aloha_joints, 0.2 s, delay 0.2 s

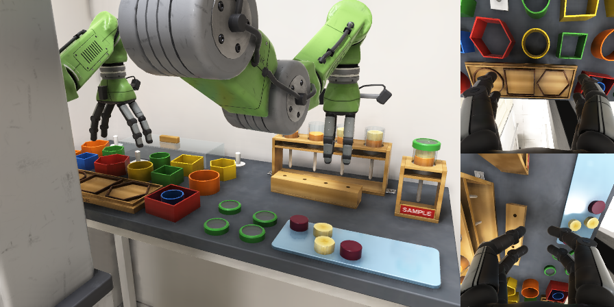R joints 10 -18 65 67 120 148 -77, 466 -262 139, 1 0 -100, -99 -13 -1, 34, tips 19 -25 147, 18 25 146, -18 25 147, -18 -25 147. L joints 12 -35 69 80 116 152 -165, 393 263 138, 0 0 -100, 0 -100 0, 126, tips 18 74 147, 18 -74 147, -18 -74 147, -18 74 147. Torso joints 817. Base. Camera -295 -391 387, 85 43 -31, 44 -90 -2
[0.206, -0.615, 1.206, 1.404, 2.030, 2.656, -2.887, 1.00, 0.018, 0.074, 0.147, 0.018, -0.074, 0.147, -0.018, -0.074, 0.147, -0.018, 0.074, 0.147, 0.166, -0.322, 1.128, 1.169, 2.095, 2.577, -1.344, 0.27, 0.019, -0.025, 0.147, 0.018, 0.025, 0.146, -0.018, 0.025, 0.147, -0.018, -0.025, 0.147, 0.817, 0.000, 0.000, 0.000]

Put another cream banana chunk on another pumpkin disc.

[0.206, -0.631, 1.234, 1.401, 2.016, 2.673, -2.903, 1.00, 0.018, 0.074, 0.147, 0.018, -0.074, 0.147, -0.018, -0.074, 0.147, -0.018, 0.074, 0.147, 0.193, -0.420, 1.106, 1.286, 2.090, 2.586, -1.416, 0.21, 0.018, -0.022, 0.146, 0.018, 0.021, 0.146, -0.018, 0.021, 0.146, -0.018, -0.021, 0.145, 0.812, 0.000, 0.000, 0.000]
